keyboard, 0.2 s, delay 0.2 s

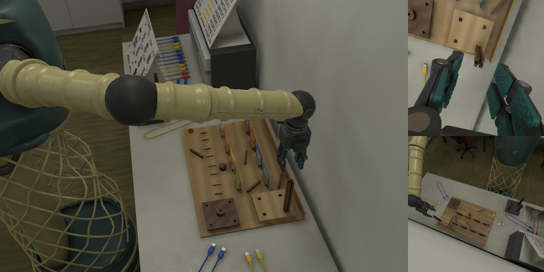R 230 963 864, -1 100 1, 99 1 17, 45. Base. Camera 2068, -3 70 72, 100 5 0

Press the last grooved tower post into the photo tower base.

> f17
